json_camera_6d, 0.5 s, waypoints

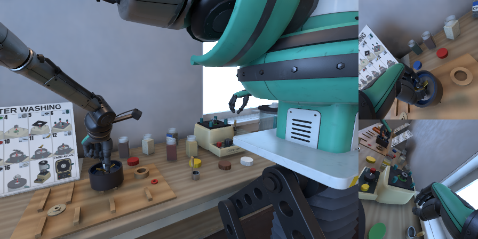R 311 -46 958, -23 94 25, -97 -24 0, 10, tips 15 35 124, 21 59 125, 4 60 125, -12 60 122, -27 62 109. L -240 146 571, 2 97 23, 58 18 -80, 14, tips 15 -26 125, 15 -68 125, 6 -43 74, -10 -40 66, -21 -39 60. Base. Camera 343, -3 -97 -24
{"right": {"position": [0.311, -0.046, 0.958], "rotation": [-0.061, 0.241, -0.969, -0.970, -0.241, 0.002], "gripper": 0.010, "thumb": [0.015, 0.035, 0.124], "index": [0.021, 0.059, 0.125], "middle": [0.004, 0.060, 0.125], "ring": [-0.012, 0.060, 0.122], "little": [-0.027, 0.062, 0.109]}, "left": {"position": [-0.240, 0.146, 0.571], "rotation": [0.818, -0.150, 0.556, 0.575, 0.177, -0.798], "gripper": 0.014, "thumb": [0.015, -0.026, 0.125], "index": [0.015, -0.068, 0.125], "middle": [0.006, -0.043, 0.074], "ring": [-0.010, -0.040, 0.066], "little": [-0.021, -0.039, 0.060]}, "base": [0.000, 0.000, 0.000]}

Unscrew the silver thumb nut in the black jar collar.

{"right": {"position": [0.311, -0.046, 0.958], "rotation": [-0.062, 0.241, -0.969, -0.971, -0.241, 0.002], "gripper": 0.010, "thumb": [0.015, 0.035, 0.124], "index": [0.021, 0.059, 0.125], "middle": [0.004, 0.059, 0.125], "ring": [-0.012, 0.060, 0.122], "little": [-0.027, 0.061, 0.109]}, "left": {"position": [-0.239, 0.146, 0.570], "rotation": [0.999, -0.031, 0.032, 0.039, 0.230, -0.972], "gripper": 0.014, "thumb": [0.015, -0.027, 0.125], "index": [0.015, -0.068, 0.125], "middle": [0.006, -0.043, 0.074], "ring": [-0.010, -0.039, 0.065], "little": [-0.021, -0.039, 0.060]}, "base": [0.000, 0.000, 0.000]}
